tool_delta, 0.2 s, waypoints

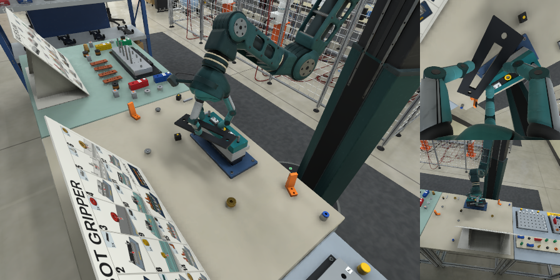R 8 400 497, -2 100 -3, 56 4 83, 58, tips 0 -41 149, 31 18 149, -31 18 149. Base. Camera 551, 2 68 73, 100 -4 0

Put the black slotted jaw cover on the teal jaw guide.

R509501501500501525485t500509497i500495500m500494499 B500500500
